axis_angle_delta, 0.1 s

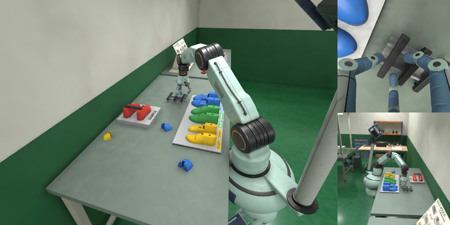R 3 -626 48, 0 0 -100, 82 -57 0, 42, tips 0 -29 147, 25 14 146, -25 14 146. Base. Camera 425 396 598, -25 -81 -54, -95 30 -1

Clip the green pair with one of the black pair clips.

position: -0.1 0.0 -1.2; gripper: 4.2; index: 0.0 0.0 0.0; middle: 0.0 0.0 0.0
base: 0.0 0.0 0.0
